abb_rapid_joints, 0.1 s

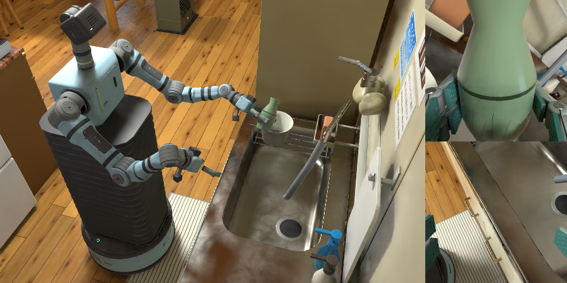R joints 50 11 85 50 -107 -42, 542 -140 989, 33 61 -73, 88 -47 0, 120. L joints 43 7 63 54 -39 -2, 702 172 981, 89 -41 -17, -19 -70 69, 65. Torso joints 302. Camera 880 -1049 2054, -23 68 -70, 95 31 -2
T_ROB_R: MoveAbsJ [50.1,11.4,84.9,50.3,-107.1,-41.5], vmax, fine, tool0;
T_ROB_R: g_MoveTo 119.9;
T_ROB_L: MoveAbsJ [43.3,7.4,63.4,54.1,-38.6,-2.3], vmax, fine, tool0;
T_ROB_L: g_MoveTo 65.5;
Set_torso [302.3];

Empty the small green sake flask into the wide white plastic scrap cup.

T_ROB_R: MoveAbsJ [50.1,11.5,85.0,50.4,-107.2,-41.4], vmax, fine, tool0;
T_ROB_L: MoveAbsJ [43.4,7.5,63.4,53.4,-38.5,-1.1], vmax, fine, tool0;
T_ROB_L: g_MoveTo 55.7;
